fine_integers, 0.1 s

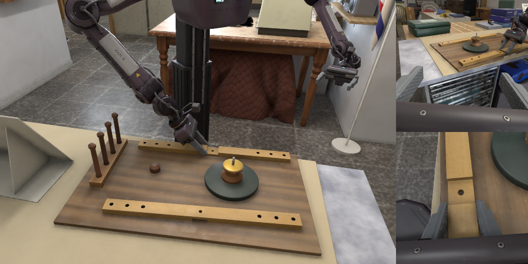R 347 -234 31, 42 50 -75, 76 -65 0, 40. L 433 319 186, 31 -94 -12, -95 -30 -6, 110. Base. Camera 1026 -709 645, -70 46 -55, 54 84 2
34688,-23373,3137,-24446,-11347,-9151,3980,43336,31856,18606,15142,-11787,14047,11000,0,0,0

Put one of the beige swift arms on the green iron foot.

34897,-23452,6378,-24444,-11363,-9143,2974,43347,31856,18586,15141,-11794,14052,11000,-8,-9,2
